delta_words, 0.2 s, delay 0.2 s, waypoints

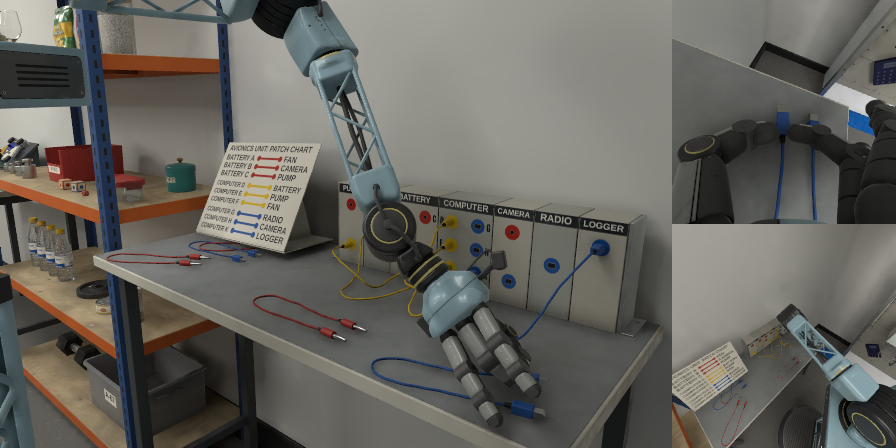R 257 383 665, 63 63 -45, -45 -17 -88, 9, tips 0 -18 157, 30 104 171, 0 14 159, -30 107 170. Base. Camera 412, 0 24 97, 100 1 0

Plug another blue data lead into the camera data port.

R left 4 up 12 away 3 close 9t500509495i500488506m500485492r500492505 B500500500
